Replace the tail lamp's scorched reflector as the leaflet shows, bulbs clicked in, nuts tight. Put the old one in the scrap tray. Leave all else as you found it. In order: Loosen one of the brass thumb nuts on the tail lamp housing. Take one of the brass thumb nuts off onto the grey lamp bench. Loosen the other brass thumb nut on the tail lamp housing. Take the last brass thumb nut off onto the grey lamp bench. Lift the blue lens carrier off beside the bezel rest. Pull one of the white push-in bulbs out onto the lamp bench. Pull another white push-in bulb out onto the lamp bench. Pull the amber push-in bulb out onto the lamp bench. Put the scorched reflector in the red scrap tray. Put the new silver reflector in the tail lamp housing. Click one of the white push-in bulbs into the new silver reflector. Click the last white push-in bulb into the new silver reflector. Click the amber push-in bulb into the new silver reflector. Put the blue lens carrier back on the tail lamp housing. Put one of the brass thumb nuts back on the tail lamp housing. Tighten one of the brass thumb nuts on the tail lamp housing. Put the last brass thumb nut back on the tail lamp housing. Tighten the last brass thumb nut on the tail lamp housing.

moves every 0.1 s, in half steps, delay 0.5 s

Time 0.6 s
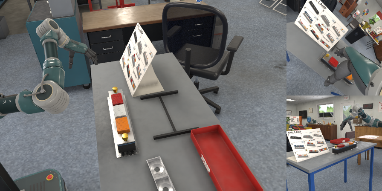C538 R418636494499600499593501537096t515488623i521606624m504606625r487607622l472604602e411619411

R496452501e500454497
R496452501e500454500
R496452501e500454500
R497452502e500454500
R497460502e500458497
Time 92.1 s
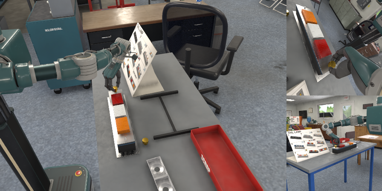C538 R450682505500600500425500433022t517529624i524567625m506565625r490543556l478542551e433620452

R498498497502622499500i501500500r500500504l501499505e507508371
R497500500502620499500r500500503l500500503
R496500498502616499500t499500500i500499500r500500502l500500503e496486393
R496498501503602500500r500500502l500500502e497466419
R496498501503588498500r500500502
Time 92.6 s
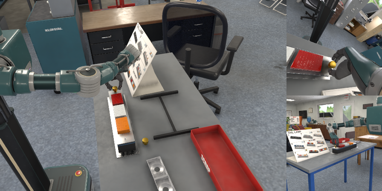C538 R450683504500600499408501540037t517521624i523574625m506572625r490540559l478540554e439625426

R497500502502578499500r500500502
R497500502502574499500r500500502l501500501e502448482
R497500502502570499500
R496498501502568499500r500499501
R494500502500570500500l500499501e501504504
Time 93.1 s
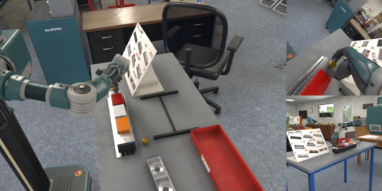C538 R450682504499600499470500596038t515520624i524573625m506573625r490541563l478540558e439620403

R497498502500580500500
R498498504500592500500
R498500504502604499500e504540551
R498500504502614499500
R497498507499620498500e503536595
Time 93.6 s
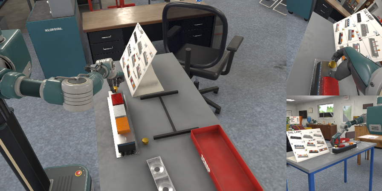C538 R450683503500600500531500595038t515520624i523573625m506573625r490540566l479540559e439612401

R496500505497622500500
R496500505497622500500e489540610
R496502501498622501500e485522608
R496500501498622501500e482510603
R497500502497622500500e483484598
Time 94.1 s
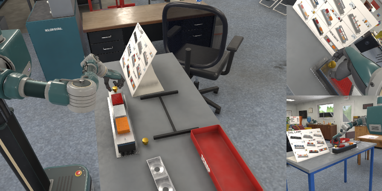C538 R450683504499600501595500530038t515520624i523573625m506573625r490540566l479539560e440622414

R497502502497622502500e484458592
R498498501498622501500e485446579
R497496500498594501500e486462554
R497498500498548501500
hold
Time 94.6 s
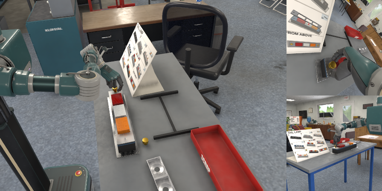C538 R450683504500600501574501433038t515520624i523573625m506573625r490540566l479539560e436626440

hold
Rt500505500i500494500m500495500
Rt500511500i500489500m500489500
Rt500504500i500498500m500499500
Rt501515497i499493498m500494498r500501498l500501498
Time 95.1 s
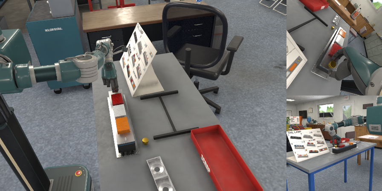C538 R450683505500600500520500402038t515520624i523573625m506573625r490540566l479539560e434619451

Rt502524491i498488496m500490495r500500497l501500497
Rt503533487i498482495m500484494l501500497
Rt503530488i498483495r500500497l501500497
Ri498483494m499485494r500500497
R497498500502472499500t503530487r500500497l500500498
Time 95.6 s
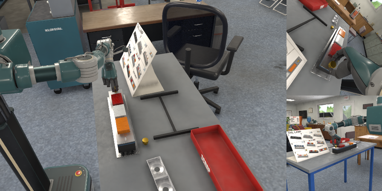C538 R450683504500600500520500402025t515527624i524567626m506567625r490540566l479539560e434619451

R497500500500426500500m499486494r500500497l500500498e513502466
R496500498500392500500l500500498e519514440
R496500498500380500500r500501497l500501498e520526420
R499498498500380500500e519522409
R499498498500380500500e517510402
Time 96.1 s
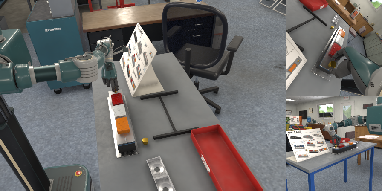C538 R450683505500600500525500403019t516531623i524565625m505565624r491540561l479539555e434618450

R499498498500380500500r499501499l500501499
R500498500500378500500
R500500500500378500500e506462393
R500500500500378500500r500501499l500501499
R500500500500384500500e495462413
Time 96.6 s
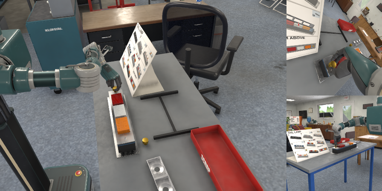C538 R449683504499600500591500458019t516531623i524565625m505565624r491541557l479540552e439622432

R500500500501394502500
R500502500501404502500e497448465
R498502501501418502500
R498502501501430502500
R498502501500438503500
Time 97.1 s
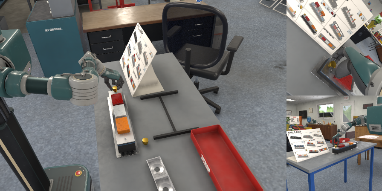C538 R449683504500600499582501558019t516531623i524565625m505564624r490542556l478542551e440614408

R500502503498438501500
R500500503500432500500e499574498
R498500501500428500500e495610503
R498500501501424502500e492612520
R498500501498412501500
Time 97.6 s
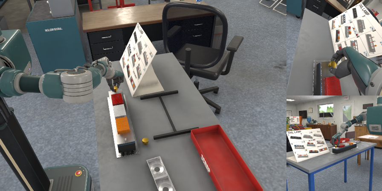C538 R450682504500600500521500598019t516531623i524565625m505565624r490542556l478542551e440604404

R498500501498396501500
R498500504498384501500
R497500502500380500500
R497498502500378500500e493486629
R497498502499378498500
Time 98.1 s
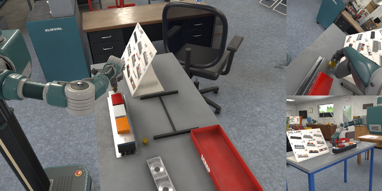C538 R450682504500600500462500593019t516531623i524565625m505564624r490542556l478542551e439624407

R498498504497378500500
R497498502497378500500e471474616
R497496502497378500500
R497496502499382498500
R496494501499416498500
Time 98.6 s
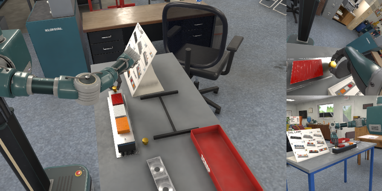C538 R450682504500600501400500508019t516531623i524565625m505564624r490542556l478542551e438624435

R497490500498460497500
R499484498
R500480500
R499484498t502530487i497483494r500501500
hold
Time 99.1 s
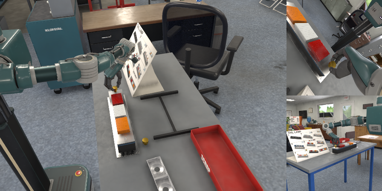C538 R450682505499600501436500423019t516531623i524565625m505564624r490542556l478542551e432619454

R499498498
hold
hold
R500484500e500478503
R503472498500504500500e501468502
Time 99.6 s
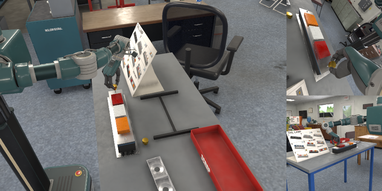C538 R450679505500600500440500420019t515531623i524565625m505564624r490542556l478542551e432617454

R511472495500528500500e502476496
R518484490500556500500
R530494487500576500500
R533498484502586499500
R535500483502590499500
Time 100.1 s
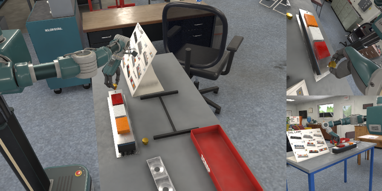C538 R451675505500600500438500422019t515531623i524565625m505564624r490543556l478542551e433613455

R535500483502592499500e519510440
R535500483500592500500e520510437
R537498484500592500500e518504424
R536500485502590499500
R536500485502590499500
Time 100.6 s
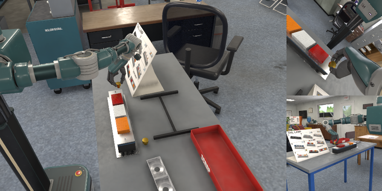C538 R459674502500600500402500479019t515531623i524565625m505564624r490543556l478542551e435616448

R532502487502592499500
R529506489502590499500e504508412
R523516491502574499500e499508430
R519528492502556499500e498512452
R512556496500532500500e495526482
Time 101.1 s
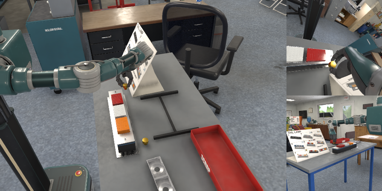C538 R468675498500600500417500555019t515531623i524565625m505564624r490543556l478542551e440618428

R508578497e493540505
R501588502e491550519
R498578501e491544519
R497558502
R497538500
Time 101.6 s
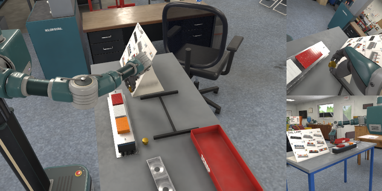C538 R474681495499600500453500588019t515531623i524565625m505564624r490543556l478542551e440620412

R497520502
hold
hold
hold
Rt501516495i498491498m501493498
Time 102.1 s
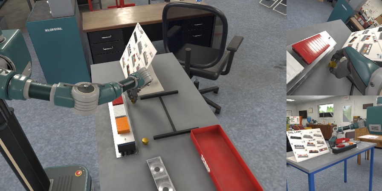C538 R474698495499600500453500588019t515531623i524565625m505564624r490543556l478542551e438630416

Rt499500500i500499500m500499500
Rt500499500i500501500m500501500
Rt500499500i500502500m500501500
Rt500499500i500502500m500502500
Rt500498500i500503500m500503500
Rt500490500i500509500m500510500r500499502l501498502
Rt500488500i500510500m501511500r500498506l500499503
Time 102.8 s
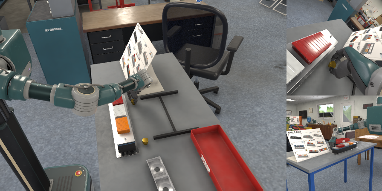C538 R474699495500600500453500588022t515529624i524566625m505565624r490543556l478542551e438630416

Rt500491500i499507500m501507501r500499505l501498506
Rr500499503l500499504
Rr500500502
Rr500500502l500500502
R498488501r500500502
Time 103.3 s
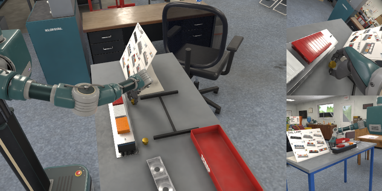C538 R474699495500600500453500588039t515521624i524575625m505575625r490541558l478541553e438630416

R497470500r500500502
R498446501r500500502l500500501
R497430502l500500501
R497424502r500500502e508458490
R498422501r500499501e508452490
R494434495500510500500t500494500i500506500m500506500l501499501
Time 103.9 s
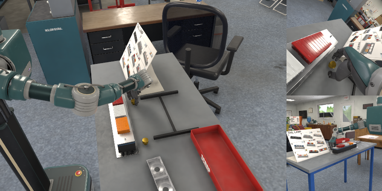C538 R475697495500600500453500588046t515516624i523577625m506577625r490541564l478540558e438629415

R490454485500526500500t500489500i500511500m500512500
R484476470499546498500t500484500i500516500m500516500
R480494458499566498500t500482500i500517500m500518500
R476504451500576500500i500513500e476462400
R476506451503580500500
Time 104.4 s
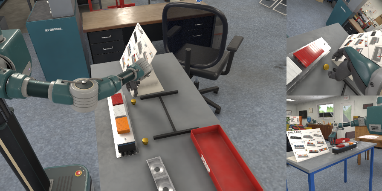C538 R474679495500600500455500589048t515516624i523578625m506578625r490540566l478539559e440619411

R476504456502576499500
R476506458500572500500e478456447
R475506461500570503500e478500452
R476506456501574502500
R477506450500580500500
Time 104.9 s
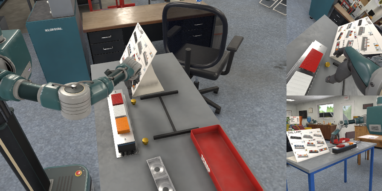C538 R471677486500600500500500600090t515495624i523600625m506599626r490540566l479539560e436610389

R477504450500584497500
R476506451499584498500e485544479
R478506454500580500500
R480506458500572500500
R488504472499548498500
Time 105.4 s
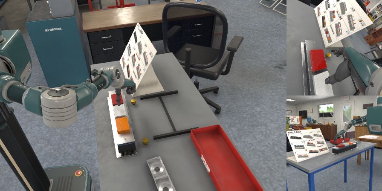C538 R465678474499600500559500580092t515494624i523601625m506600626r490540566l479539560e430608376

R492502489497522500500
hold
hold
hold
R498516501
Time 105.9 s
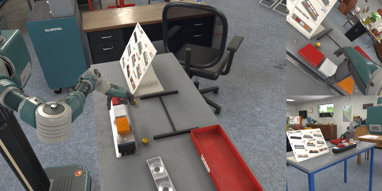C538 R460680462501600501597499525092t515494624i523601625m506600626r490540566l479539560e427617373

R498532501
R497542500
R496542501e498516501
R496538501
R497532502
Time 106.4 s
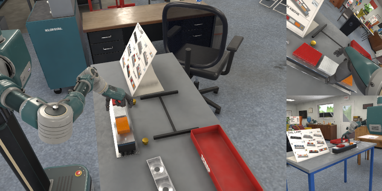C538 R459681462500600500597500522092t515494624i523601625m506600626r490540566l479539560e428617374

R498520501
hold
hold
R497498502t500504501i500497500m500498500
Rt500510501i500492500m500492500
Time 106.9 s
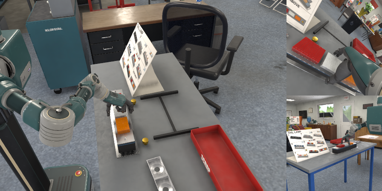C538 R459690461500600500597500522092t515494624i523601625m506600626r490540566l479539560e427622375

Rt500513500i500489500m500488500
Ri500489500m500488500
Rt500499500i500501500m501500500
Rt500505501i500499501m500498500r500500499l500500499
Rt501514501i500495501m500495499r500500497l500500497
Rt501519500i500490500m500491499l501500497
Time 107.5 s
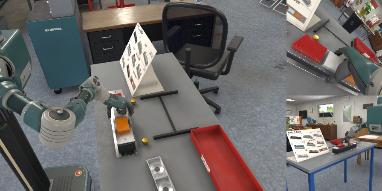C538 R459692461500600500597500522080t515500625i523595626m506595626r490540566l479539560e427623375

Rm500490499r500500497
Rt501518499i499490500m500489499r500500497l501501497
Ri499490500
Rr500500497
Rr500500497l500500498
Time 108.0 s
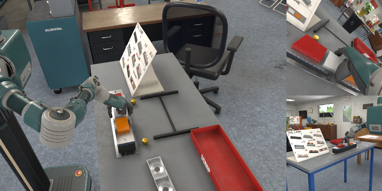C538 R459692461500600500597500522072t515505625i524592626m506592625r490540564l479539558e427623375

R497494502
R497490502
R498488504r499501498l500501498
R497488507
R498488504
R498488501
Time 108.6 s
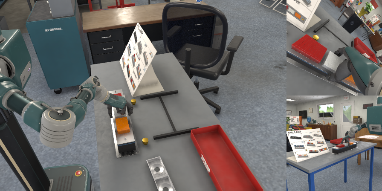C538 R459692461500600500597500522071t515505625i524591625m506591625r491540559l479540553e427623375

R500488497t501519499r500502499l500501499
R499488496
hold
hold
hold
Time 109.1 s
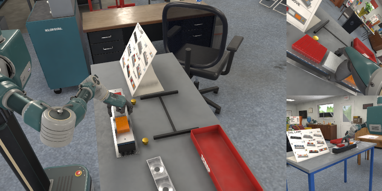C538 R459690461500600500597500522071t515505625i523590625m506591625r490541557l479541551e427622375

R500496503
R498492504
R497488507
R496488508
R496490505
R498490501
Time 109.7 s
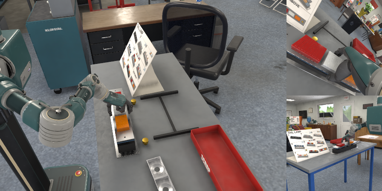C538 R459688461500600500597500522071t515505625i524590625m507591625r490542556l478542551e427621374

R498488497
R499488496
R497490500
R498490504
R497490507
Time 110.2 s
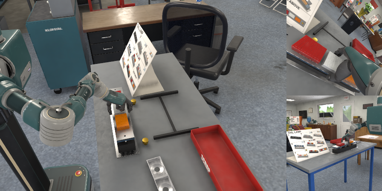C538 R459686461500600500597500522071t515505625i523590625m506591625r490542556l478542551e428620375

R497490507
R496490505
R497488500
R498486497
R499488496
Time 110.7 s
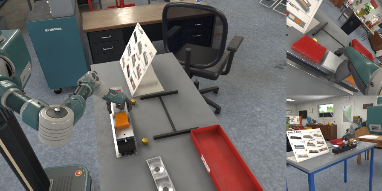C538 R459684461500600500597500522071t515505625i524590625m507591625r490542556l478542551e428619374

hold
hold
hold
hold
hold
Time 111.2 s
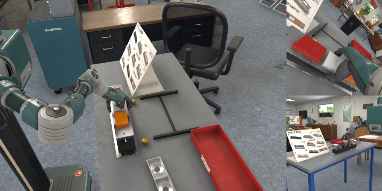C538 R459682461500600500597500522071t515505625i524590625m507591625r490542556l478542551e427618374

hold
R498496504
hold
hold
hold
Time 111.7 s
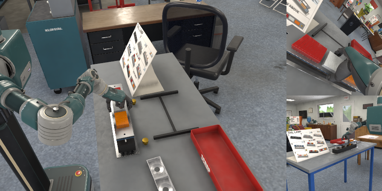C538 R459682461500600500597500522071t515505625i524590625m507591625r490542556l478542551e427618374

R500478500t499518499r500501500
R507462500e500474493
R533462499500500500500e503472500
R559478497t501517499i500492500m500491499e504478502
R580490495t501517500
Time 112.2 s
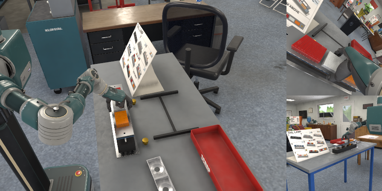C538 R459682461500600500597500522071t515505625i524590625m507591625r490542556l478542551e427618374

R584494497
R584498502
R585498506
R583498510e519498533
R582498513e522496541
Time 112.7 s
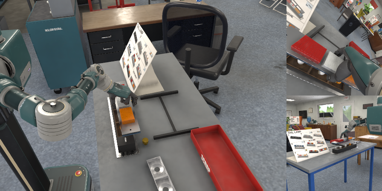C538 R470676460500600500597501522071t514504625i524590625m507590625r490543556l478542551e428613374

R581502514t502516500e521502544
R578512514e521508547
R560534512
R539554507
R515570504
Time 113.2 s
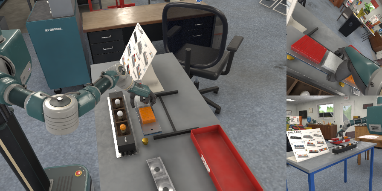C538 R494677462499600500597501523071t514504625i524590625m507590625r490543556l478542551e432613382

R504572502
R497562502
R497548502
R497536502
R497530502500500500500e500512510
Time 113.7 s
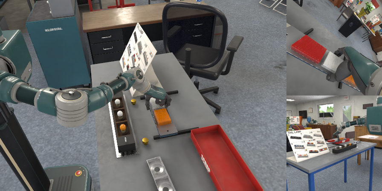C538 R506687464499600500597501522071t515504625i524590625m507590625r490543556l478542551e436619391

R496516501
hold
hold
hold
R498500501t501512500i499495501m499494500
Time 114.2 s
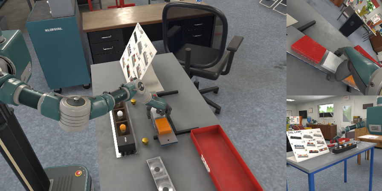C538 R506699464500600500597500522071t515504625i524590625m507590625r490543556l478542551e435626393

Rt500504500i500498500m500498500
Rt500499500i500501500m500501500
Rt500499500i500501500m500501500
Rt500498500i500502500m500502500
Rt500498500i500503500m500503500
Rt500495500i500506500m500506500r500499501l500499501
Rt500493500i500508500m500508500r500500503
Rr500499504l500499504
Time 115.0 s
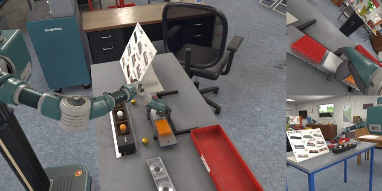C538 R506700464500600500597500522075t515501625i524592625m507592625r490543556l478542551e435626394

Rr500499503l500499504
R497496502t500499500r500497504l501499506
R497478502r500498504
R498456501l500500503
R498436501r500500502l500500502
R497428502t500502500i500497500m500497500r500500503
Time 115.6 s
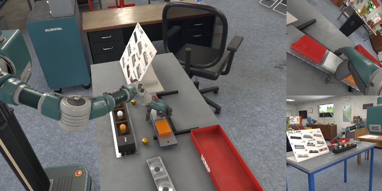C538 R506700464500600500597500522092t515494625i524601625m507600625r490542560l478540554e435626394

R493428505500498500500t500508500i500492500m500491500e502462489
R485440506500492500500t500511500i500488500m500488500e501464487
R463464514498472501500t500510500i500489500m500488500
R441484524498448501500t500510500i500489500m500488500
R421496534500428500500t500510500i500488500m500488500
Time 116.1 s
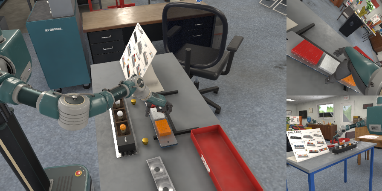C538 R505689464500600500597500522091t515494625i524600625m507600625r490540565l478539559e435621391

R410500539500420500500t500510500i500489500m500490500
R402504542500416500500t500509500i500495500m500495500e489498478
R402504542501414502500t500500499e495500489
R402504542501414502500t500505499i499496499m500495499r500501498l501500499e498508497
R402506542501414502500t500502500i500499500m500499500r500501500l501500500e501518504
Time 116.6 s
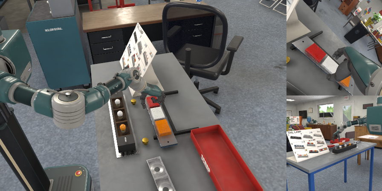C538 R493681469500600500582500557054t515511625i524580626m507580625r490540566l478539559e434615385

R402504542500416500500t500506500i500497500m500497500r500500499
R404504541500418500500t500501500i500501500m500502500r500500501
R418504536500430503500
R438502526500446503500m500502500
R466502514500470503500t500499500
